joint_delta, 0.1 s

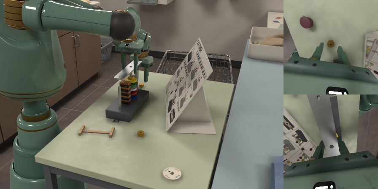R joints 88 25 -96 104 -129 99 -8, 419 -71 186, 1 0 -100, -84 54 -1, 42. L joints 67 19 -86 68 95 -91 -58, 514 119 47, 0 0 -100, 69 -72 0, 46. Torso joints 411. Base. Camera 189 -1278 662, 20 87 -44, 97 -23 0

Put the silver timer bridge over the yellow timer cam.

R499501500501499499500484 B500500500
